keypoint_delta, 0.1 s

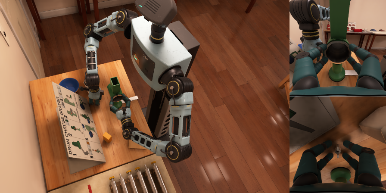R -192 1283 735, 0 100 0, 14 0 99, 25, tips 19 -21 131, 19 20 130, -19 20 130, -19 -20 130. L -54 1161 680, -36 0 93, 93 -2 36, 50, tips 19 33 130, 19 -33 130, -19 -33 131, -19 33 131. Base. Camera 1301, 7 85 52, 100 -8 0

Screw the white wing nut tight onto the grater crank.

R500501501499500494501500504t500497501i500502501m500503501r500497501 L500500501485500494513500504t499479495i507532489m507532489r507467489 B500500500
